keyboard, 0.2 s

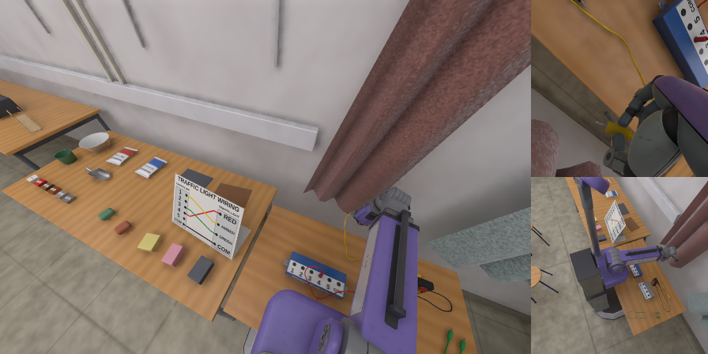R 441 735 425, 4 69 72, -37 69 -63, 0, tips 17 36 104, 19 58 104, 7 33 76, -8 29 69, -17 31 61. Base. Head 23 49. Camera 927, 0 75 66, 100 0 0

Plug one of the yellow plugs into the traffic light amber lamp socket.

> d1 r1
